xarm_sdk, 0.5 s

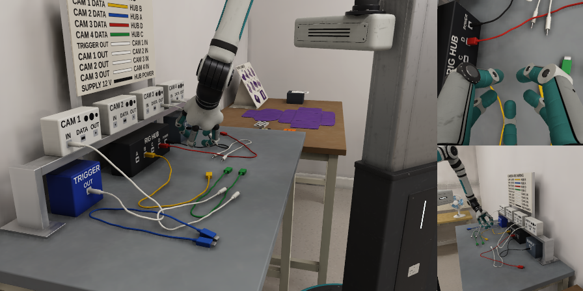R 216 496 124, 65 -11 -76, -74 14 -66, 39, tips 0 -28 146, 26 -9 147, 16 23 147, -16 22 147, -26 -8 146. Base. Camera -718 922 401, 85 -45 -29, -47 -88 0
arm.set_servo_cartesian([216.5, 495.5, 124.2, -139.0, 0.6, -100.0])
arm.set_gripper_position(211)
arm.move_thumb(0.0, -27.6, 146.4)
arm.move_index(26.3, -8.8, 146.8)
arm.move_middle(16.3, 22.5, 146.6)
arm.move_ring(-16.2, 22.2, 146.9)
arm.move_little(-26.0, -8.1, 146.1)
base.move(0.0, 0.0, 0.0)

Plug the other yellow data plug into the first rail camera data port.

arm.set_servo_cartesian([195.8, 471.2, 78.5, -138.9, 0.2, -117.1])
arm.set_gripper_position(315)
arm.move_thumb(0.0, -37.4, 146.4)
arm.move_index(35.6, -11.7, 146.8)
arm.move_middle(22.1, 30.9, 146.6)
arm.move_ring(-22.0, 30.6, 146.8)
arm.move_little(-35.2, -11.3, 146.2)
base.move(-0.1, 0.0, 0.0)
